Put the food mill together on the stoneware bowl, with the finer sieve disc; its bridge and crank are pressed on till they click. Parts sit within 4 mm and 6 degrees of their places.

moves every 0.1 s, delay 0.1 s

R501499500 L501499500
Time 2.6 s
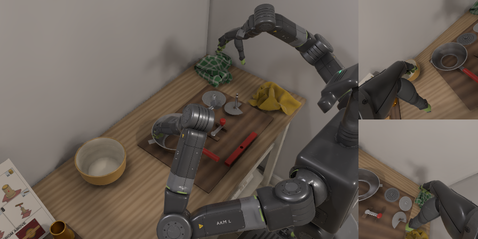C546 R546694520504600498430505571096t515488623i521606624m504606625r487607622l472604602e627687519 L492714426502600501569499428096t515512623i521394624m504394625r487393622l472396602e493719355

hold
Ri501500500r500489501l500498501
Ri502500500m501500500r500458494l502476507
Ri502500500m502500500r502437467l506446496
Rr503451448l507440468
Rl505463455
Rl501490466
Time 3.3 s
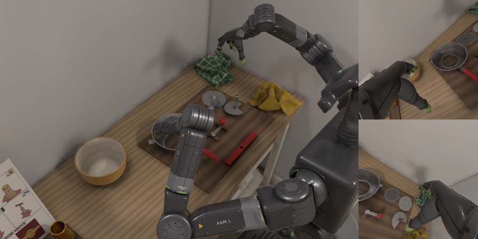C546 R546694520504600498430504571096t515488623i523605624m506606625r490540580l478541585e627687519 L492714426502600501569499428096t515512623i521394624m504394625r487393622l472396602e493719355

hold
Rr500500498l500502495
R501502500r500501496l501501497 L501502500
R501510500e503504503 L501509500e498511502
R500519501r500500498e503511505 L501518500e496521505
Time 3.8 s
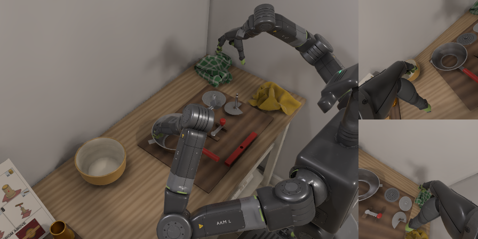C546 R546694520504600498430504571096t515488623i523606624m506606625r490540569l479539561e628687520 L492714426502600501569499428096t515512623i521394624m504394625r487393622l472396602e493719355

R500527502499500499500r500500499e502519507 L500525501499500499500e495528506
R500527501e501520507 L500526501e495525501
R501525500e501521507 L501525500e495523499
R502520499e499520507 L502521499e494520499
R502519499e498520507 L502519500e493518500
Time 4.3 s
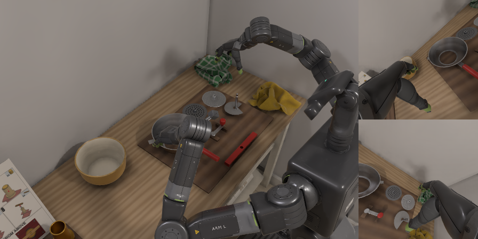C546 R545707521505600497430506571096t515488623i523606624m506606625r490540566l479539560e629696523 L491727427503600500569498428096t515512623i521394624m504394625r487393622l472396602e491731356

R502521499e498522507 L501521500e493519499
R502519500e497521507 L501519499e493518500
R502513499e496519506 L502514499e492516502
R503505497501500501500e496513505 L502506498501500501500e492511505
R503499497e498505502 L503500498
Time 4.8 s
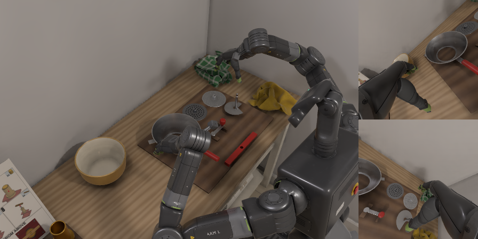C546 R545717520505600497430505571096t515488623i523606624m506606625r490540566l479539560e628707526 L491737426503600501569498428096t515512623i521394624m504394625r487393622l472396602e487740356

hold
R502497499
hold
hold
hold
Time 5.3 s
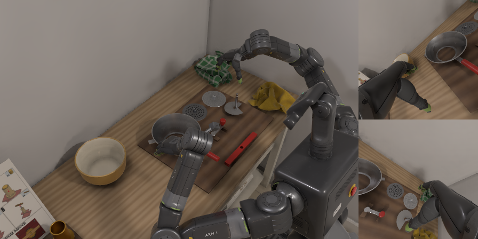C546 R546717520504600498430504571096t515488623i523606624m506606625r490540566l479539560e627708527 L492737426502600502569500428096t515512623i521394624m504394625r487393622l472396602e486741356

L501499500 B500504502
B501513506
B502525512
B503536517
B503545522
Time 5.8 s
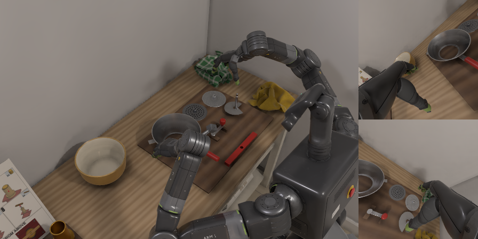C546 R541717516504600498429504570096t515488623i523606624m506606625r490540566l479539560e621708524 L488737421502600501571500429096t515512623i521394624m504394625r487393622l472396602e483742351

B503552525
B504558528
B504561530
B504564531
B504563531
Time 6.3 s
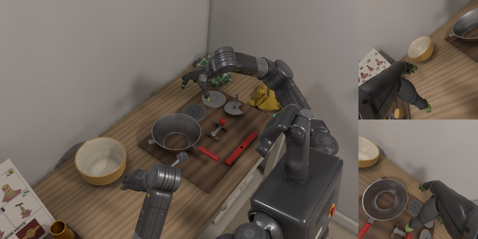C546 R504717484504600498422504562096t515488623i523606624m506606625r490540566l479539560e580708498 L462738384502600501578499437096t515512623i521394624m504394625r487393622l472396602e463742310

B503561529
B503557527
B503550524
B503542521
B503533516
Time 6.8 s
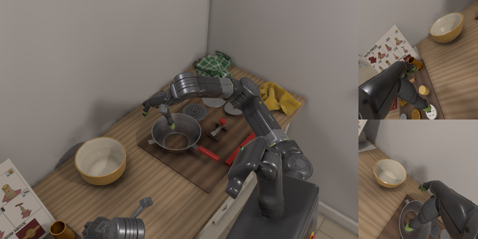C546 R475717453505600499416504554096t515488623i523606624m506606625r490540566l479539560e553708478 L443738349502600502583499445096t515512623i521394624m504394625r487393622l472396602e453741281

B502523511
B501512506
hold
hold
hold
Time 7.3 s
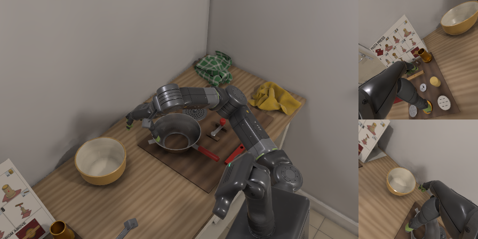C546 R465717441505600499414504551096t515488623i523606624m506606625r490540566l479539560e542708469 L437738337502600502585499448096t515512623i521394624m504394625r487393622l472396602e449741268

hold
hold
hold
hold
hold
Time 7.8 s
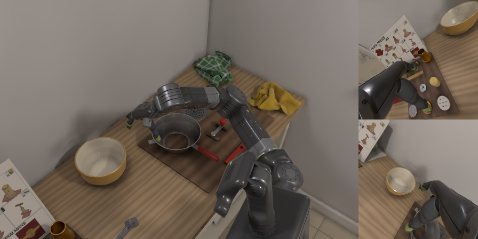C546 R465717441505600499414504551096t515488623i523606624m506606625r490540566l479539560e542708469 L437738336502600502585499448096t515512623i521394624m504394625r487393622l472396602e449742268

R510502513500502500500t500503501i500494501m500497500e515497506 L509497514502503503500t500497501i500503501m500503500r500503500l500502501e497495503
R518505526500505500500t500509501i500488501m500491500e528498512 L517495528505506505500t500492501i500508501m500509500r500509500l500506503e495487506
R527506539500507501500t500512501i500486501m500488500 L524493540507509507500t500488501i500511501m500512500r500512500l500508504e493482511
R531507545500508500500t500512500i501488500m500488500 L526493546508511508500t500488500i500512500m500512500r500512500e492480514
R532508548500509500500t500511500i501489500m500488500 L526493548509512509500t500489500i500511500m500512500r500512500l501505502e491483521
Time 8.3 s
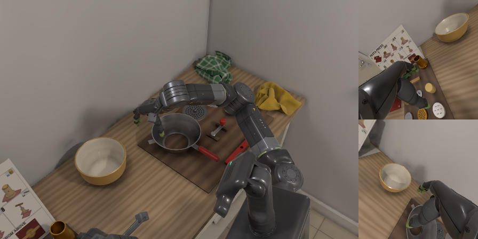C546 R471719450504600499417504556084t515497624i523593626m506598625r490540566l479539560e551708473 L442736346496600508581508442086t515504625i521403626m504402625r488402622l472401605e447737270

R531508547500509500500t500512500i500489500m500488500 L526493548509512509500t500488500i500511500m500512500r500512500l501507503e489492531
R530509546500509500500t500514500i500489500m500488500 L527494547509511508500t500487500i500511500m500512500r500512500l500512503e489499540
R530510545500509500500t500512500i500488500m501488500 L527495547509511508500t500488500i500511500m500512500r500511500l500515502
R531509544500509500500t500510500i500493500m501488500 L527496546509510508500t500498500i500501500m500501500r500505500l500510500
R531508542500508500500t500509500i500494500m500495500 L526497545508509507500t500492499i500504499m500502499r500504500l500506499
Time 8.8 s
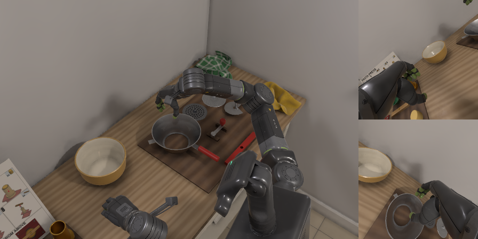C546 R487724475504600498427504569046t515516624i524575626m506578625r490540566l479539560e571714479 L454734373484596524565529429048t515485624i521421626m504422625r488421622l472417610e442733287

R531508543500508500500t500502500m500495500 L527499546507509506500t500499500i500503500m500503500l500500499
R531507544501509500500t500503500 L526500546506508506500t500501500i500501500m500501500l500501500
R531506545501509500500i500497499l500500499 L527500545505506505500t500494499i500504500m500502500e503499547
R531507545500509500500t500509499i499495499m500496499r500500498l500500498 L528500545505506504500t500499500i500501500e506497547
R531508544500509500500t500502500i500499500m500499500r500500499l500499500 L529502545504505503500t500494500i500504500m500502500e510498548
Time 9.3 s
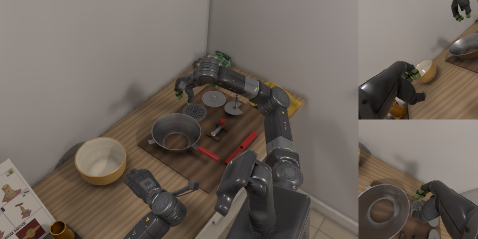C546 R503729498503600497439504579031t515523625i524569625m507570625r490540566l479539560e587720479 L467733398478590537550543425042t515481624i521425625m504424625r488425622l472422609e441733312

R531509544501509500500i500502500l500500501 L530504545504504503500t500502500i500499500e513500548
R531508544501509500500r500500501l500500501 L531505544t500502500i500499500e516499548
R531509544500509500500 L531507544502502502500e520499547
R530507543501508500500t500499500 L530508544e523500546
R530506544501508500500 L531509545e525497544
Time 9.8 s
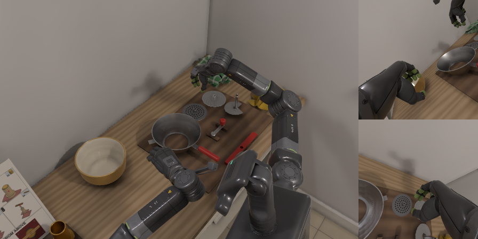C546 R519734522503600496452505588028t515525624i524569625m507568625r490540566l479539560e597722478 L483736422477587543544549424039t515480624i521426625m504426625r488425622l473423609e448732337

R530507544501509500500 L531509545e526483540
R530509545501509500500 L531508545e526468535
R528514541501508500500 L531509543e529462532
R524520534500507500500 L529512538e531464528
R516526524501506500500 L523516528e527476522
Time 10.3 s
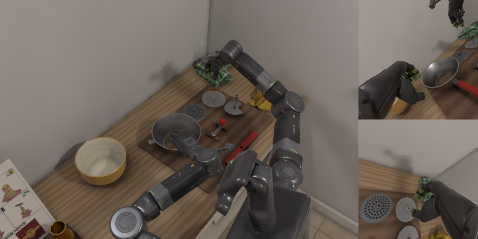C546 R534740546502600496465505594029t515525624i524569625m507568625r490540566l479539560e599724478 L499741446476587543543549424040t515480624i521426625m504426625r488425622l473423609e462721357

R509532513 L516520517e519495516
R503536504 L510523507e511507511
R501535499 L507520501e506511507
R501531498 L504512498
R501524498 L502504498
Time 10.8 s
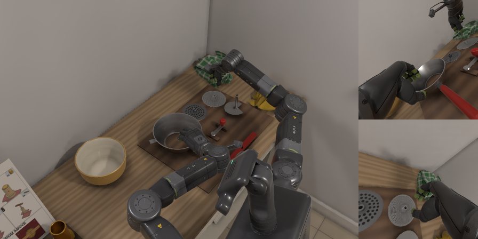C546 R539757553503600497470504595029t515525624i524569625m507568625r490540566l479539560e603727477 L507752456476587543543549424040t515480624i521426625m504426625r488425622l473423609e471718365

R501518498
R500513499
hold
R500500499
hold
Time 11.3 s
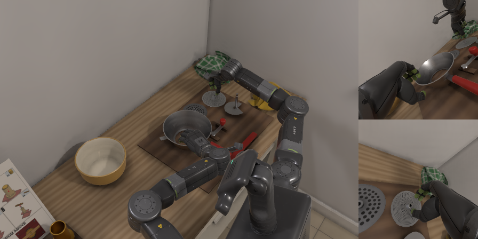C546 R539767553502600497470504595029t515525624i524569625m507568625r490540566l479539560e604728476 L507753455477587544543549424040t515480624i521426625m504426625r488425622l473423609e471719365

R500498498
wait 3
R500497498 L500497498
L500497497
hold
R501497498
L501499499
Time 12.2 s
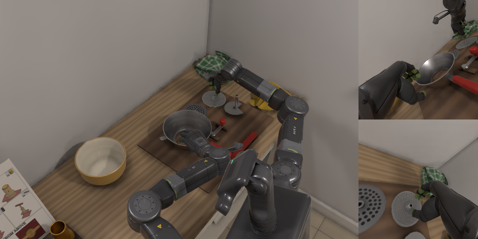C546 R539766553502600497470504595029t515525624i524569625m507568625r490540566l479539560e605728476 L507753455476587544543549424040t515480624i521426625m504426625r488425622l473423609e470719365

hold
L504498500500501500500
L511498503501503500500
L516498505501505500500
L517499505500504500500
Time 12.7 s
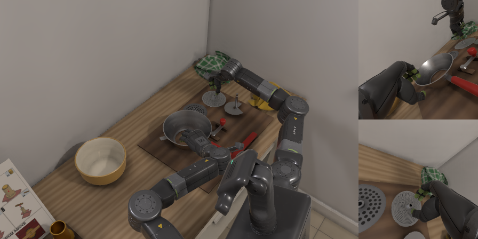C546 R539766553502600497470504595029t515525624i524569625m507568625r490540566l479539560e605728476 L509753456477587544541550424040t515480624i521426625m504426625r488425622l473423609e471719365

L515500505500503500500
L514501504
L511501503
hold
hold
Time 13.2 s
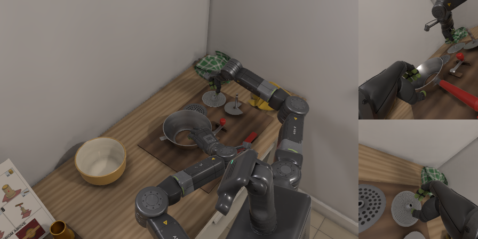C546 R539766553502600497470504595029t515525624i524569625m507568625r490540566l479539560e605728476 L517753459479587545538550422040t515480624i521426625m504426625r488425622l473423609e476720369

hold
R500508499500501500500 L498508503
R500517499 L497516508
R500521499 L497519509e503523504
R500517498 L497516507e503522503
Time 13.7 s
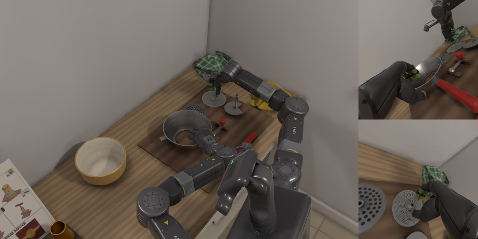C546 R539770553502600497471504596029t515525624i524569625m507568625r490540566l479539560e605729476 L516757461479587545538550422040t515480624i521426625m504426625r488425622l473423609e476722370

R500512498500500500500 L497512504e502517502
R501507498 L498508503e502513501
R501504498 L499504501
hold
hold
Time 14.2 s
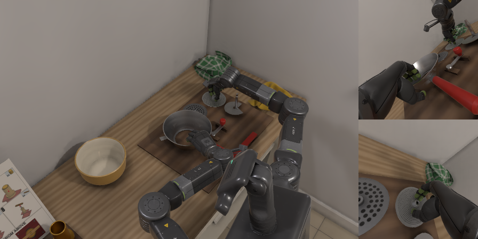C546 R539776553502600496471504596029t515525624i524569625m507568625r490540566l479539560e605730476 L515763464479587545538550422040t515480624i521426625m504426625r488425622l473423609e477731370

R500498499
hold
Lt500496500i500505500m500505500r500505500l500505500
hold
Lt500496500i500505500m500505500r500505500l500505500
Lt500497500i500505500m500505500r500505500l500505500
Lt500497500i500505500m500505500r500505500l500505500
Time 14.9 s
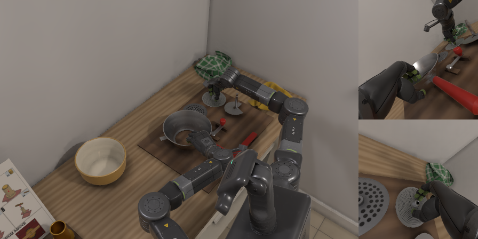C546 R539777553502600496471504596029t515525624i524569625m507568625r490540566l479539560e605730476 L515763464479587545538550422030t515476624i521431625m504431625r488431622l472428609e477730370

Lt500497500i500505500m500505500r500505500l500505500
Lt500497500i500505500m500505500r500505500l500505500
Lt500496500i500505500m500505500r500505500l500505500
Lt500496500i500505500m500505500r500505500l500505500
Lt500496500i500505500m500505500r500505500l500505500
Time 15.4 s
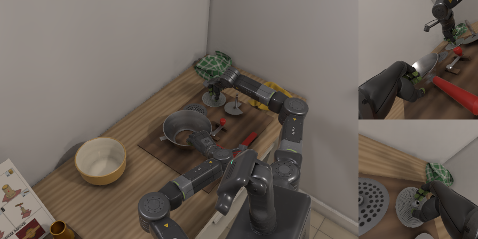C546 R539777553502600496471504596029t515525624i524569625m507568625r490540566l479539560e605730476 L515763464479587545538550422019t515472624i521438626m504439625r488438622l472436609e477730370

Lt500496500i500506500m500505500r500501500l500505500
Lt500496500i500506500m500501500l500505500
Lt500496500i500506500m500499500l500505500
Lt499496500i500501499l501505500
Lt499496500
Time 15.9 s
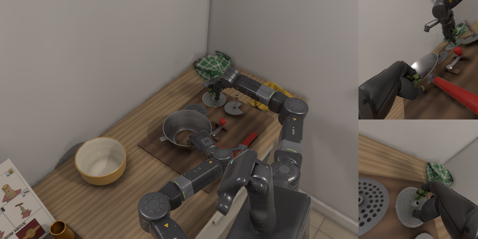C546 R539777553502600496471504596029t515525624i524569625m507568625r490540566l479539560e605730476 L515763464479587545538550422006t516465624i521446626m504442626r488440622l472444609e477730370

Lt500496500
Lt500496500i500499500
Lt500495500
Lt501488496i500506498m500504498r500502499
Lt503476489i499513495m500508497r500504499
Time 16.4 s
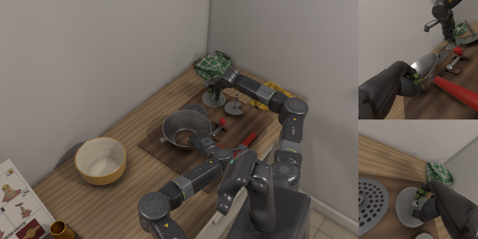C546 R539777553502600496471504596029t515525624i524569625m507568625r490540566l479539560e605730476 L515763464479587545538550422001t515460624i521445625m504443625r488441622l472446610e477730370

Lt505468481i498519491m500510495r500505498
Lt504470483
Lt504469483i496520491m501509496l500503499
Rt500503500i500499500m500497500 L501498499501501499500t502468483i493518491m501508497l499502500
Rt500505500i500496500m500495500 L498487498505502501500i493518491
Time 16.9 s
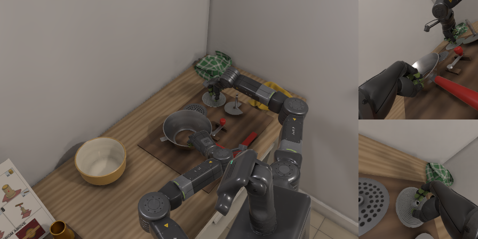C546 R539777553502600496471504596029t515525624i524569625m507568625r490540566l479539560e605730476 L514763464479587545538550422000t517458623i525447625m504445624r487443621l473447609e477730370

Rt500505500m500495500 L493474497510503505500i496519490
Rt500505500i500496500m500495500 L490463495514505507500
Rt500504500i500496500m500495500 L489459493515506509500e484484487
Rt500504500m500495500 L485456492516505510500e484482486
Rt500504500i500496500m500495500 L480456492516503510500t501471484i498522489m501509495r501504498e484484485
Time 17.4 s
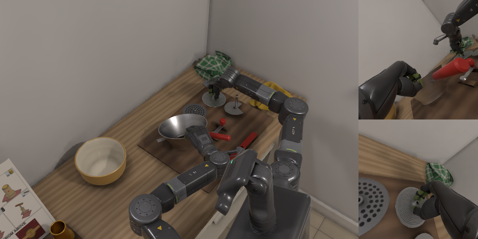C546 R539776553502600496471504596014t515532625i524562625m507560626r490540566l479539560e605730476 L509745463473571565523570433000t517456623i521443626m504445625r487442621l473448609e469724364

Rt500501500i500496501m500499500 L471462489513497508500e485487485
Ri500496500 L463469486510491506500e487489486
Rt500506498i500499499m499496498 L459480484506486504500t501472485i499523489m500510495
Rt501513496i499497498m499493497r500500497l500500498 L457489485503482502500
Rt502515495i499496498m499492497l501500497 L456495485501481501500
